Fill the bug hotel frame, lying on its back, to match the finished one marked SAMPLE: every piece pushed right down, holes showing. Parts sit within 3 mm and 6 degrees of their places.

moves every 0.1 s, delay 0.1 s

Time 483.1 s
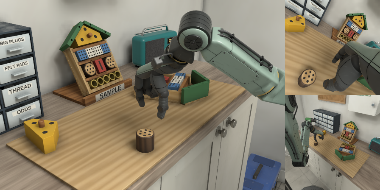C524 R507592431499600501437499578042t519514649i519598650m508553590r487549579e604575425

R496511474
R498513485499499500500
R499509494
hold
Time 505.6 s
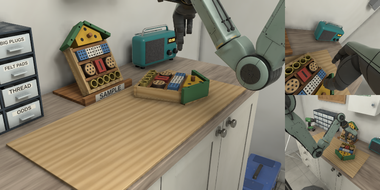C524 R534568524500600500501500600039t520516649i520595650m508553590r487548579e583569450

hold
hold
hold
hold
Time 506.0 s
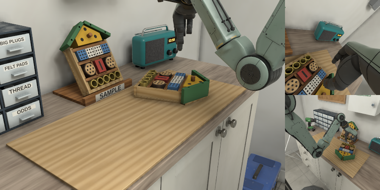C524 R534568524500600500501500600039t520516649i520595650m508553590r487548579e583569450

hold
hold
hold
hold
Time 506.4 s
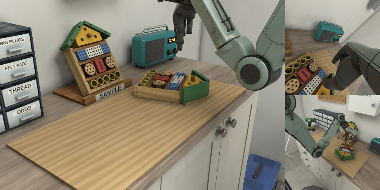C524 R534568524500600500501500600039t520516649i520595650m508553590r487548579e583569450

done
